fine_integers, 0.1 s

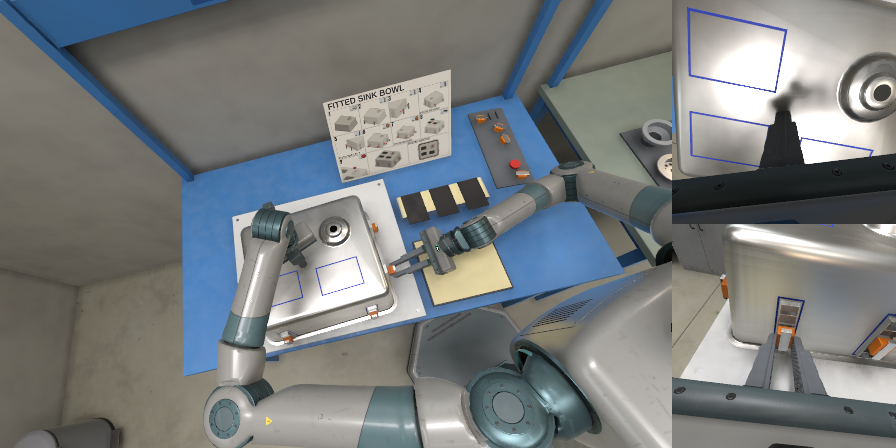R 412 178 58, 21 81 -55, 97 -25 1, 23. L 539 412 186, 0 0 -100, 9 -100 0, 0. Base. Camera 221 351 1018, 40 -9 -91, -49 -86 -13
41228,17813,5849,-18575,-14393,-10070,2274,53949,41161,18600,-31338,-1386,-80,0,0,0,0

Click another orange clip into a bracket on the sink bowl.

41467,18420,5768,-18583,-14382,-10048,8,53865,40916,16699,-31398,-1373,-34,0,8,15,6
